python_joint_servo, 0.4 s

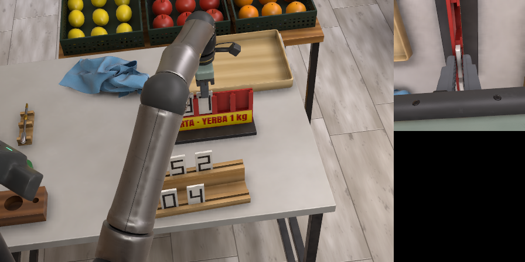R joints 34 43 17 70 -12 69 74, 614 -262 156, 0 0 -100, -100 2 0, 10. Torso joints 470. Camera -630 -139 1356, 68 -5 -74, -13 -99 -6
arm.servo_j([0.593, 0.748, 0.289, 1.219, -0.211, 1.199, 1.291])
arm.gripper.move(0.010)
torso.move(0.470)

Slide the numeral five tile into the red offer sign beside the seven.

arm.servo_j([0.591, 0.740, 0.288, 1.207, -0.208, 1.218, 1.289])
arm.gripper.move(0.028)
